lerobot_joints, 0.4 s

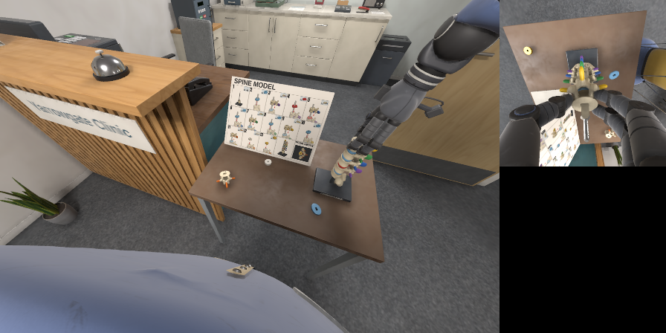R joints 136 37 -120 126 -58 29 4, 599 -105 236, 0 18 -98, -100 7 2, 33, tips 0 -28 177, 15 28 178, -15 28 178. Torso joints 525. Base. Camera 124 28 575, 57 27 -78, 43 -90 0
{"j1.pos": 136.0, "j2.pos": 37.4, "j3.pos": -119.8, "j4.pos": 126.1, "j5.pos": -57.5, "j6.pos": 29.3, "j7.pos": 4.3, "grip.pos": 22, "thumb_x.pos": 0.0, "thumb_y.pos": -27.8, "thumb_z.pos": 176.5, "index_x.pos": 15.2, "index_y.pos": 27.6, "index_z.pos": 177.8, "middle_x.pos": -15.2, "middle_y.pos": 27.7, "middle_z.pos": 177.6, "t1.pos": 525.0, "forward.pos": 0.0, "left.pos": 0.0, "turn_left.pos": 0.0}

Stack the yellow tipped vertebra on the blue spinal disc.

{"j1.pos": 136.0, "j2.pos": 37.4, "j3.pos": -119.8, "j4.pos": 126.1, "j5.pos": -57.5, "j6.pos": 29.3, "j7.pos": 4.3, "grip.pos": 91, "thumb_x.pos": 0.0, "thumb_y.pos": -86.9, "thumb_z.pos": 178.7, "index_x.pos": 15.2, "index_y.pos": 80.8, "index_z.pos": 181.2, "middle_x.pos": -15.2, "middle_y.pos": 81.7, "middle_z.pos": 181.0, "t1.pos": 524.9, "forward.pos": 0.0, "left.pos": 0.0, "turn_left.pos": 0.0}
